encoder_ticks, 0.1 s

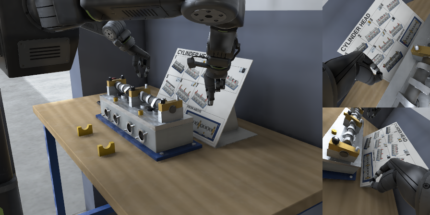R joints 98 60 -121 110 95 -30 -16, 483 -188 167, 1 0 -100, 52 85 0, 2, tips 13 29 104, 14 49 105, 6 38 53, -8 34 48, -18 34 43. L joints 94 66 -113 124 51 -46 51, 475 209 185, 0 0 -100, -92 40 0, 3, tips 12 -27 104, 13 -48 106, 6 -38 53, -8 -34 48, -18 -34 43. Torso joints 832. Base. Camera -124 -907 442, 50 82 -30, 85 -53 -3
3166,2726,675,3299,3133,1707,1871,2,13,29,104,14,49,105,6,38,53,-8,34,48,-18,34,43,3115,2800,768,3455,2628,1527,2627,3,12,-27,104,13,-48,106,6,-38,53,-8,-34,48,-18,-34,43,832,0,0,2048

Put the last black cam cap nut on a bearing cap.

3167,2710,717,3328,3226,1647,1738,0,15,39,101,15,39,101,6,38,53,-8,35,47,-18,35,42,3103,2726,805,3552,2551,1380,2829,0,14,-39,101,15,-37,101,6,-38,53,-8,-34,48,-18,-34,43,833,0,0,2048
